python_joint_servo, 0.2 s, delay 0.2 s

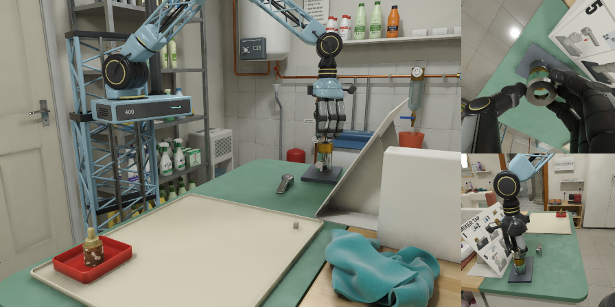R joints -27 45 5 83 -9 52 73, 735 374 1012, 3 -5 -100, 80 -60 5, 51, tips 0 -33 175, 30 27 176, 0 41 178, -30 26 176. Torso joints 581. Camera 1378 -644 1216, -72 65 -23, 68 74 -2
arm.servo_j([-0.471, 0.792, 0.087, 1.454, -0.152, 0.907, 1.271])
arm.gripper.move(0.051)
arm.move_thumb(0.000, -0.033, 0.175)
arm.move_index(0.030, 0.027, 0.176)
arm.move_middle(0.000, 0.041, 0.178)
arm.move_ring(-0.030, 0.026, 0.176)
torso.move(0.581)

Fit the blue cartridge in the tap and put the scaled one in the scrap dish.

arm.servo_j([-0.472, 0.799, 0.085, 1.458, -0.151, 0.892, 1.273])
arm.gripper.move(0.036)
arm.move_thumb(0.000, -0.011, 0.168)
arm.move_index(0.030, 0.019, 0.174)
arm.move_middle(0.000, 0.016, 0.172)
arm.move_ring(-0.030, 0.020, 0.175)
